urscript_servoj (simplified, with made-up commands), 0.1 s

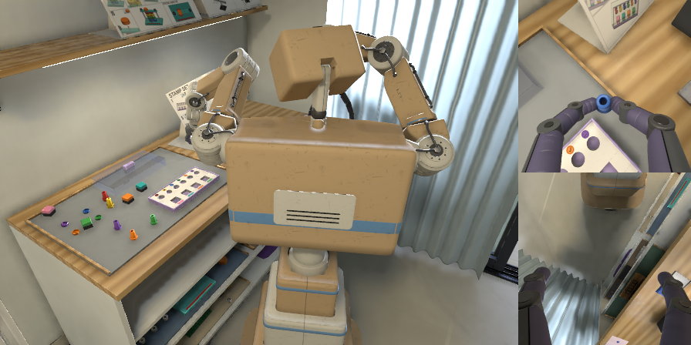R joints 139 -15 -120 57 -85 60 61, 407 -51 1080, 0 0 -100, 0 100 0, 126, tips 0 -74 146, 0 74 147. L joints 123 -12 125 114 44 -19 -76, 475 473 914, 55 22 -81, 38 -92 1, 11, tips 0 13 145, 0 -14 146. Torso joints 434. Base. Camera -800 24 1600, 83 13 -54, 14 -99 -2
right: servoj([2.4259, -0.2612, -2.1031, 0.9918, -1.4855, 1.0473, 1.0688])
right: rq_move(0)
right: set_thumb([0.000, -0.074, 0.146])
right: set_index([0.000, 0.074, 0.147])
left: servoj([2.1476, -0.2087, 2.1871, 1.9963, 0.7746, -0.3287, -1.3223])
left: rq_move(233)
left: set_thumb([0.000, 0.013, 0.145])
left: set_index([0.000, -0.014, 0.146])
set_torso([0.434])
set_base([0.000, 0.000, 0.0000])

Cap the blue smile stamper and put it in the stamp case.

right: servoj([2.4252, -0.2608, -2.1022, 0.9923, -1.4855, 1.0460, 1.0695])
left: servoj([2.1601, -0.1044, 2.1478, 2.0963, 0.8092, -0.3914, -1.4673])
left: rq_move(255)
left: set_thumb([0.000, -0.002, 0.139])
left: set_index([0.000, 0.008, 0.136])
set_base([0.000, 0.000, 0.0001])
